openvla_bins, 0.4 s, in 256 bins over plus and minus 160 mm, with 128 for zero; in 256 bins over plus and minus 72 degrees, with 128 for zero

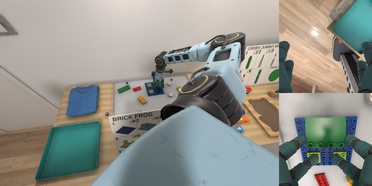R 133 -71 802, 0 57 82, 16 81 -56, 58, tips 19 -37 131, 19 38 131, -19 18 128, -19 -20 129. L -528 221 219, 0 57 82, 67 -61 43, 112, tips 19 66 131, 19 -66 131, -19 -66 131, -19 66 131. Base. Head -48 55. Camera 677, 0 -57 -82

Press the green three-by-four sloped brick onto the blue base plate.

127 131 132 128 128 128 99 128 129 128 128 126 127 128 127 128 128 130 128 128 128 128 128 128 128 255 128 128 128 128 128 128 128 128 128 128 128 128 128 128 128 128 128
